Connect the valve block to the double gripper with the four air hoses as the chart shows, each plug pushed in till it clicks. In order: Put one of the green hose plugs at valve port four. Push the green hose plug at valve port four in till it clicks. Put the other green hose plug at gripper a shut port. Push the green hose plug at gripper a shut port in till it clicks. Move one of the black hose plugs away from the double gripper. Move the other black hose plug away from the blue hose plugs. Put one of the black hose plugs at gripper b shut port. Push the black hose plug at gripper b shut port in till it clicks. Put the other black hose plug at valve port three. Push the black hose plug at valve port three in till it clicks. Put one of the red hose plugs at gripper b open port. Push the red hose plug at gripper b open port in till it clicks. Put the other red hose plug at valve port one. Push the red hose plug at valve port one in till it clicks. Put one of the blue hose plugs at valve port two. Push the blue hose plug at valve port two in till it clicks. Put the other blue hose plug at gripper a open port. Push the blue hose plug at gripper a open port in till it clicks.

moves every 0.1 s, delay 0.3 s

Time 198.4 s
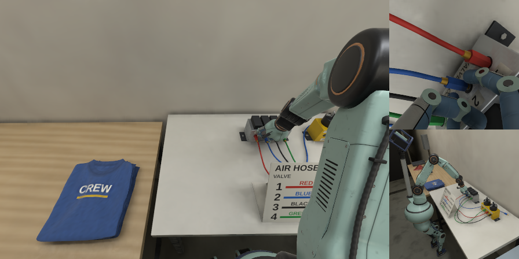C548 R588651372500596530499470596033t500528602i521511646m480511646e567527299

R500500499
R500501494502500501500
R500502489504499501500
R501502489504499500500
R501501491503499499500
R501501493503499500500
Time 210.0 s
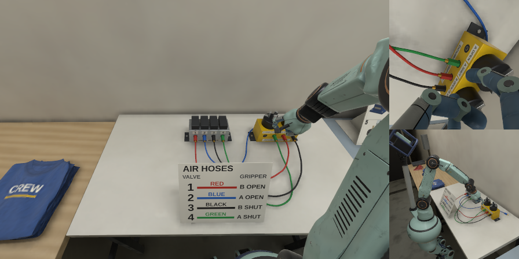C548 R598625365504593537511462592038t500528602i523513647m477513647e564515280

R524479537501517499500
R520488544500517499500
R514498549501517499500
R509506550501517499500
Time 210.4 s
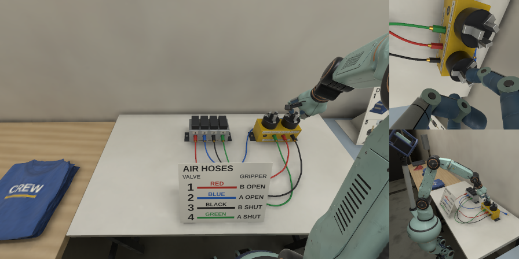C548 R610611377513592536533462586038t500528602i523513647m477513647e567518284

R506514549501516500500
R505520548502516500500
R506528543502516499500
R505535536502516499500
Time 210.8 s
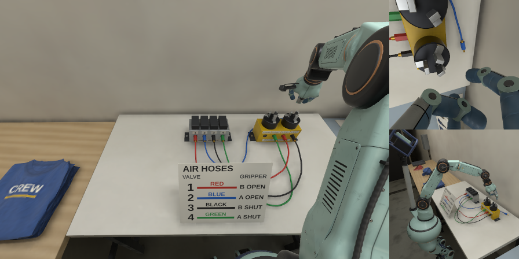C548 R615613398522592531553462576038t500528602i523513647m477513647e571530301

R505543526501516499500
R505548517501516499500
R507549512502515499500
R510546509502513499500
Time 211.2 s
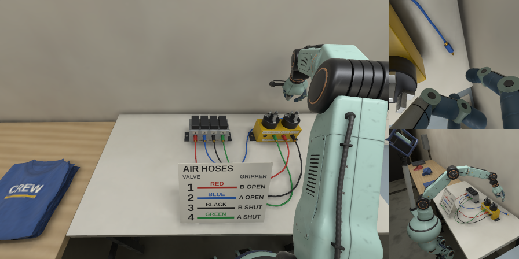C548 R618627413530592525569461561038t500528602i523513647m477513647e574548317

R511538506501508500500
R510530503
R509520502
R507515501
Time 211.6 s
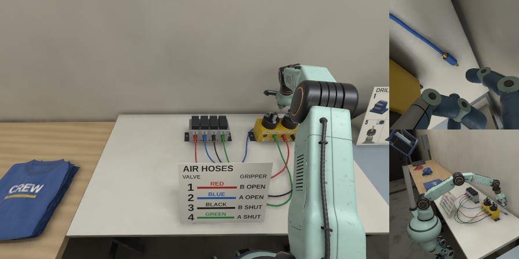C548 R622646417535592520579460546038t500528602i523513647m477513647e576563325

R504508501
hold
hold
hold
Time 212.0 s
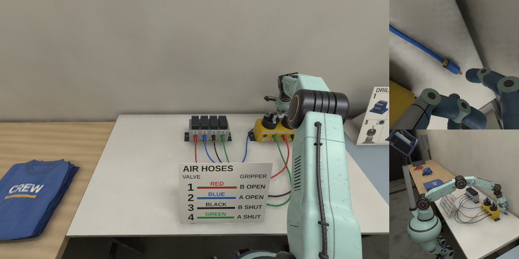C548 R625653418535591520579460546038t500528602i523513647m477513647e578568327

R498508500499499501500
R496517501
R497520501499498502500
R499517500499498502500
R500513500
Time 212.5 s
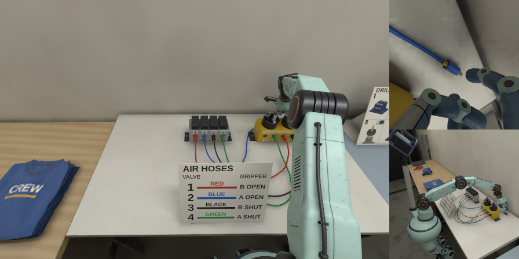C548 R624655418534592520579460547038t500528602i523513647m477513647e578571328

R500510500
hold
hold
R500500500
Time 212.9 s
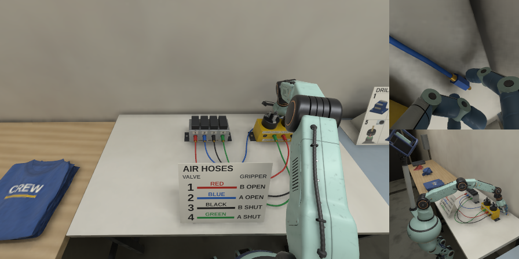C548 R624662418532593520579463549038t500528602i523513647m477513647e579574329

hold
Ri491495500m508495500
Ri486491495m514492496
Ri483490491m517490491
Ri484490490m517490490
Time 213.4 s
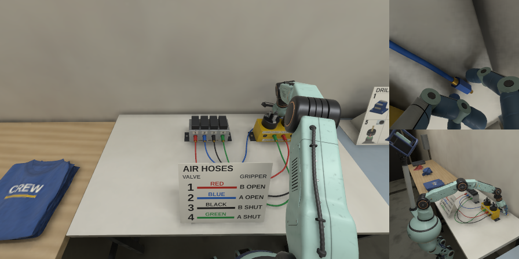C548 R624663418532593520579462549038t500528602i523513647m477513647e579574329

Ri484492489m516492489
Ri482495489m518494489
Ri482498489m518497489
Rt500500499i482500490m518498490
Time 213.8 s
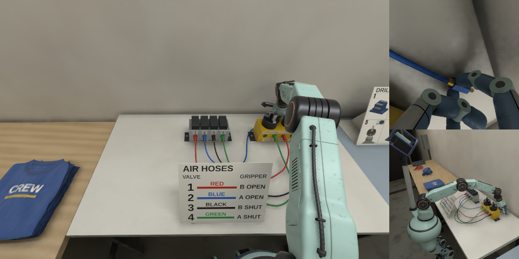C548 R624663418532593520579462549020t500528602i512502642m487504643e579574329

Rt500500498
hold
hold
hold
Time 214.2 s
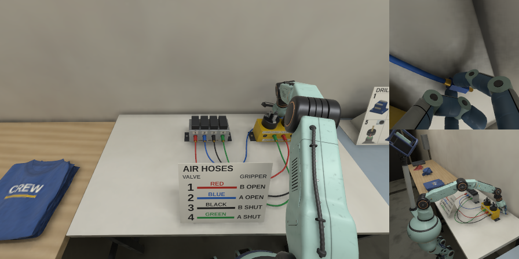C548 R624663418532593520579462549019t500528602i511501641m487503642e579574329

R500496500
R500492500
R500486500
R500481500
R500477500
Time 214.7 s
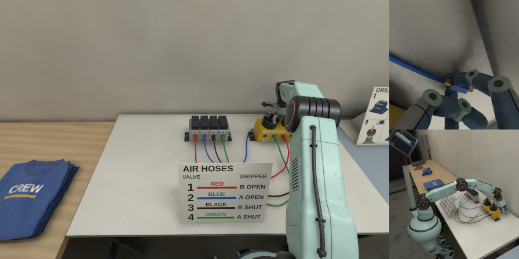C548 R624661418532593520579462549019t500528600i511501641m487503642e579574328

R500475500
R500483500
hold
hold
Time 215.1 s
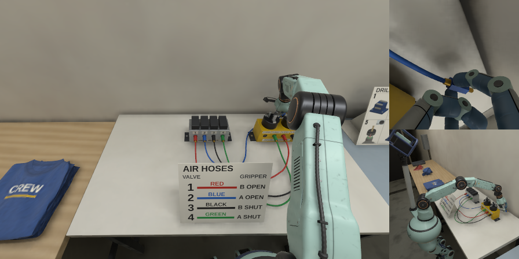C548 R624652418532593520579462549019t500528600i511501641m487503642e578569327

R500500500
R500498500
R499490500
R497481500
R494470499501498499500
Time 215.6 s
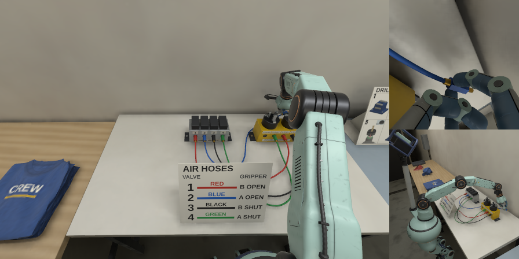C548 R624651418532593520579462549019t500528600i511501641m487503642e578568327

R489464498501496497500
R477462496502494495500
R464466494503492495500
R457470494503491495500
